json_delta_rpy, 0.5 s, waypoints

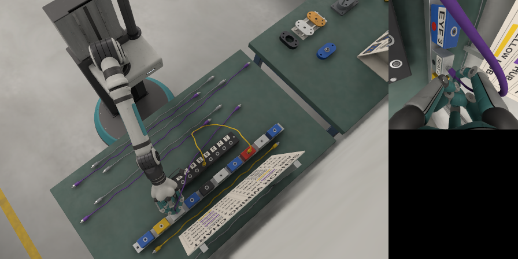R 806 -191 99, 72 -13 -68, 44 -67 59, 23, tips 0 23 110, 14 3 144, -16 -18 83, 0 13 143, -23 -8 146. Base. Camera 944 -186 1311, -27 21 -94, 62 78 -1

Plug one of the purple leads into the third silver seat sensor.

{"arm": {"position": {"x": 8.7, "y": -1.9, "z": -2.0}, "rotation": {"roll": 0.4, "pitch": 2.2, "yaw": 0.6}, "grip": 0.13, "thumb": {"thumb_x": 0.0, "thumb_y": 5.7, "thumb_z": -9.9}, "index": {"index_x": -18.0, "index_y": -2.1, "index_z": -8.3}, "middle": {"middle_x": 3.2, "middle_y": 0.9, "middle_z": 11.3}, "ring": {"ring_x": 4.8, "ring_y": -15.4, "ring_z": -8.5}, "little": {"little_x": 0.3, "little_y": 0.0, "little_z": -0.1}}, "base": {"forward": 0.5, "left": -0.1, "turn_left": 0.0}}
